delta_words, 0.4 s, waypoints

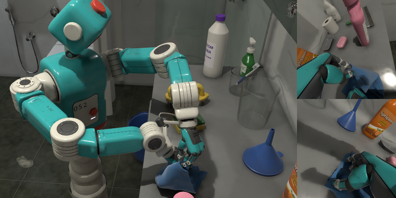R 97 642 582, 6 94 35, 94 6 -33, 30, tips 10 3 82, 10 56 83, 4 29 49, -6 26 43, -14 26 39. L 83 529 485, -32 95 -4, -63 -18 75, 0, tips 8 -26 81, 11 -36 82, 4 -30 42, -6 -28 37, -14 -28 34. Camera 654, 0 58 82, 100 -1 0

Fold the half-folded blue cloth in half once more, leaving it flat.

R right 6 down 3 near 2 tipright 1 open 13t499492500i499514498m500500500r500500500l500500500 L right 0t504487495i501510496m500500500r500500500l500500500
